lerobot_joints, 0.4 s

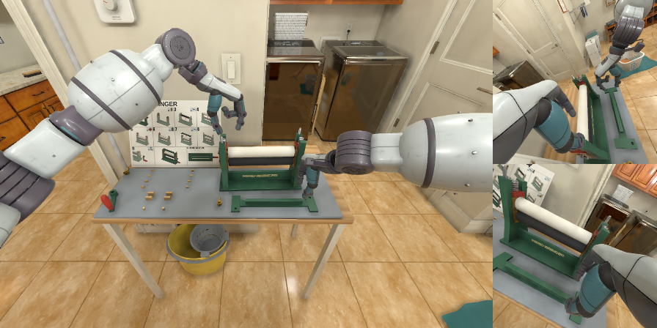R joints 131 62 -120 121 50 -52 81, 693 -238 107, 0 14 -99, 100 -5 0, 28, tips 21 24 153, 22 90 155, 8 54 93. L joints 103 28 -57 84 89 -80 -19, 803 5 287, -5 -3 -100, -33 94 -1, 26, tips 22 -26 153, 22 -89 155, 9 -55 91. Torso joints 440. Base. Head -4 38. Camera 221 -6 587, 79 -6 -62, -8 -100 0
{"right_j1.pos": 131.1, "right_j2.pos": 61.8, "right_j3.pos": -119.9, "right_j4.pos": 120.7, "right_j5.pos": 50.4, "right_j6.pos": -51.6, "right_j7.pos": 81.0, "right_grip.pos": 23, "right_thumb_x.pos": 21.5, "right_thumb_y.pos": 24.1, "right_thumb_z.pos": 153.5, "right_index_x.pos": 22.1, "right_index_y.pos": 90.3, "right_index_z.pos": 154.9, "right_middle_x.pos": 8.2, "right_middle_y.pos": 54.1, "right_middle_z.pos": 92.7, "left_j1.pos": 103.2, "left_j2.pos": 28.1, "left_j3.pos": -57.1, "left_j4.pos": 83.9, "left_j5.pos": 89.5, "left_j6.pos": -79.6, "left_j7.pos": -19.0, "left_grip.pos": 21, "left_thumb_x.pos": 21.7, "left_thumb_y.pos": -25.9, "left_thumb_z.pos": 153.4, "left_index_x.pos": 22.0, "left_index_y.pos": -88.9, "left_index_z.pos": 154.9, "left_middle_x.pos": 9.0, "left_middle_y.pos": -54.7, "left_middle_z.pos": 91.0, "t1.pos": 440.0, "forward.pos": 0.0, "left.pos": 0.0, "turn_left.pos": 0.0, "pan.pos": -4.4, "tilt.pos": 38.0}

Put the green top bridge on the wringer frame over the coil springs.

{"right_j1.pos": 128.1, "right_j2.pos": 60.9, "right_j3.pos": -119.9, "right_j4.pos": 120.7, "right_j5.pos": 45.7, "right_j6.pos": -51.7, "right_j7.pos": 86.5, "right_grip.pos": 19, "right_thumb_x.pos": 21.5, "right_thumb_y.pos": 27.3, "right_thumb_z.pos": 153.0, "right_index_x.pos": 22.2, "right_index_y.pos": 87.6, "right_index_z.pos": 154.8, "right_middle_x.pos": 8.2, "right_middle_y.pos": 54.2, "right_middle_z.pos": 92.7, "left_j1.pos": 99.6, "left_j2.pos": 32.1, "left_j3.pos": -60.9, "left_j4.pos": 97.4, "left_j5.pos": 77.2, "left_j6.pos": -73.0, "left_j7.pos": 7.2, "left_grip.pos": 21, "left_thumb_x.pos": 21.5, "left_thumb_y.pos": -26.7, "left_thumb_z.pos": 153.4, "left_index_x.pos": 22.1, "left_index_y.pos": -88.8, "left_index_z.pos": 154.6, "left_middle_x.pos": 8.9, "left_middle_y.pos": -54.7, "left_middle_z.pos": 92.0, "t1.pos": 441.6, "forward.pos": 0.0, "left.pos": -0.1, "turn_left.pos": 0.0, "pan.pos": -4.3, "tilt.pos": 38.0}
